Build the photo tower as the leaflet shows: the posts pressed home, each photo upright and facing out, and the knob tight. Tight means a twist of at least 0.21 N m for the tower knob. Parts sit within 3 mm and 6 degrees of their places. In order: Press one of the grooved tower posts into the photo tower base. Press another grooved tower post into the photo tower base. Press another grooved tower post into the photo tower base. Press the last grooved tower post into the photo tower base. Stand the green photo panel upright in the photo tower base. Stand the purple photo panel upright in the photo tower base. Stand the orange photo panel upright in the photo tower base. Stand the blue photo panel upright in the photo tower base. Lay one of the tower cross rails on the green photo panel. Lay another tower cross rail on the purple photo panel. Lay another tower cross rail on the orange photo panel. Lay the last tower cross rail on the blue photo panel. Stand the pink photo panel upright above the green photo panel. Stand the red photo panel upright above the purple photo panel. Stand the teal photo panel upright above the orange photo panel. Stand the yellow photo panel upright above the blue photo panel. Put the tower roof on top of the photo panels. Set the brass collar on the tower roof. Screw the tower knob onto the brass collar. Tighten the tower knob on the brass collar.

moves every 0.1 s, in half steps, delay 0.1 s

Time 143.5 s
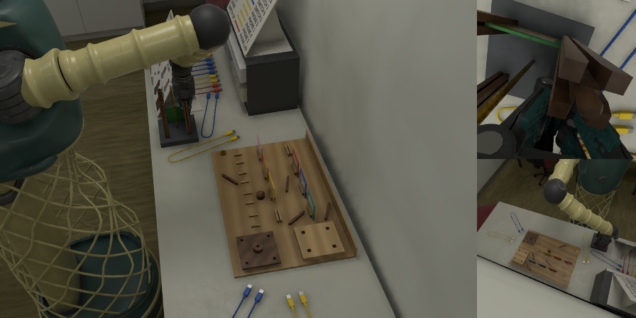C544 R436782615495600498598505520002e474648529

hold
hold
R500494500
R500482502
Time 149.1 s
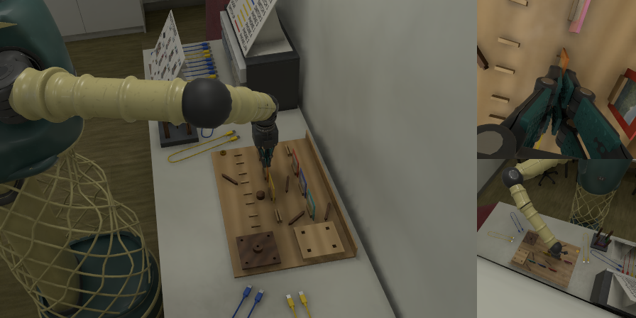C544 R511787549500600500598500518002e476656460

R500494502
R498488502
R498478500
R498468500
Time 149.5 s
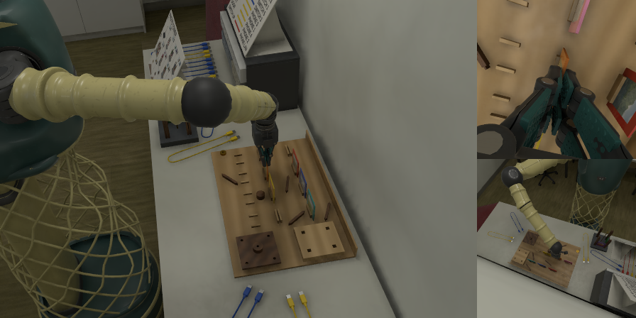C544 R511785549500600500598500518002e476655460

R498466502e495488487
R498476502e496490491
R500486502e498494498
R502494502
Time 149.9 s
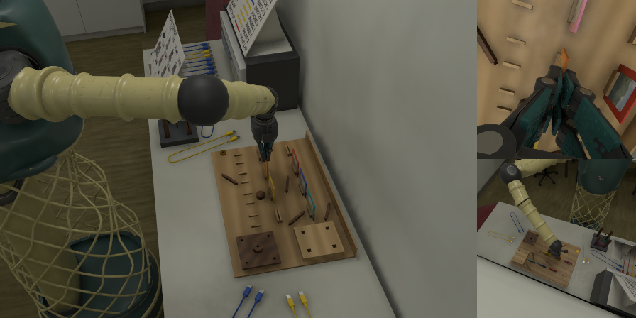C544 R510779549500600500598500518002e475651458

hold
hold
hold
R500488500
R500472500
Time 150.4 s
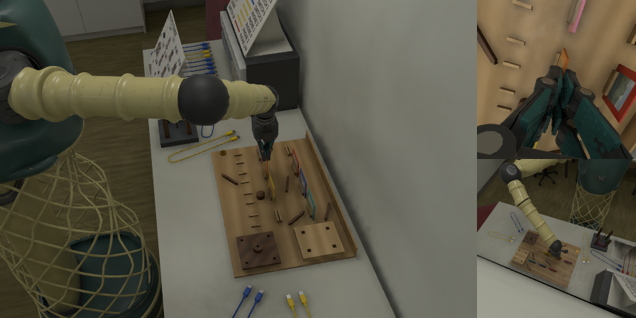C544 R510779549500600500598500518002e474651458

R500452502500496500500
R498440502500490500500e491472486
R495440505500486500500e491470488
R488448508500484500500e492472492
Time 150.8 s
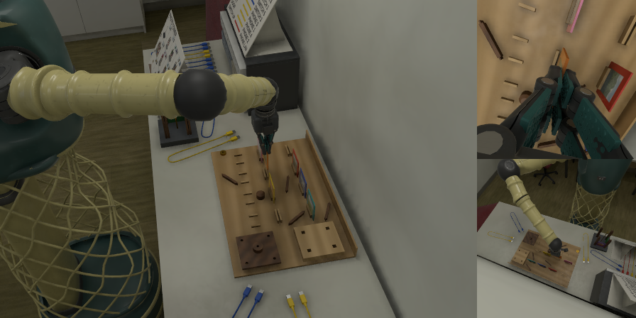C544 R511769549500600500598500522002e473646455

R474452517498478500500e493476494
R455450527498472502500
R440448538500468502500
R429448543500466500500
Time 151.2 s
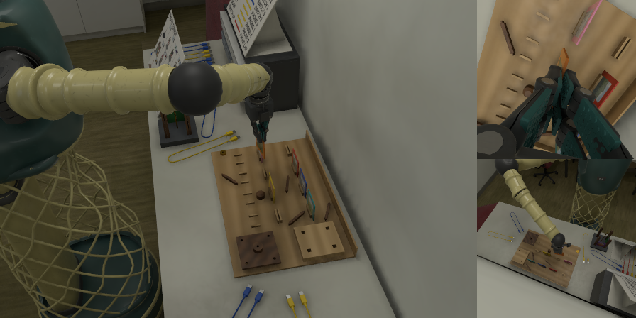C544 R505758553500600500593500538002e471640454

R426450545500464500500e496470516
R428448545500464502500e498474518
R428448547500464502500e499472522
R428448547500464502500e499470524
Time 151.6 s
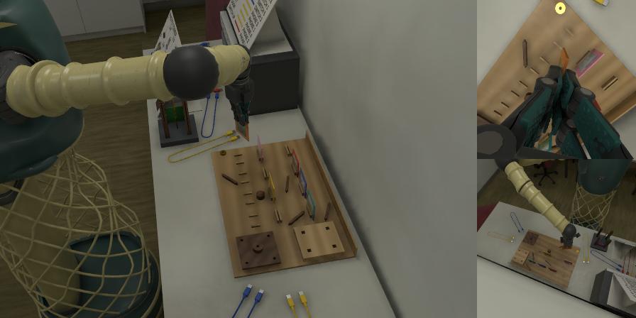C544 R487745563501600499577500563002e470631459

R430448548500464502500e499470533
R430448548500464502500e499470533
R429450551500464502500e500472537
R433452552500464500500e499472539
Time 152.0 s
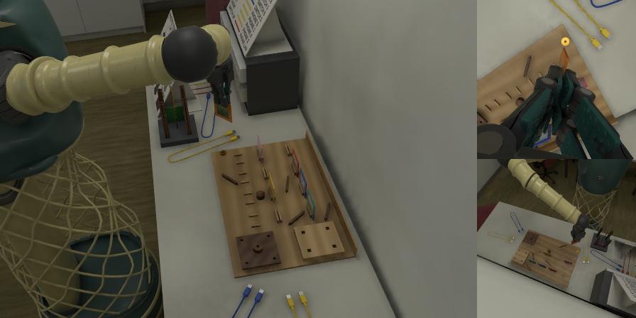C544 R473736572500600499560500580002e470625464

R433450550500464500500e499472541
R432448548500464502500e497472540
R432450546500464502500e496472542
R430450546500464502500e496474544
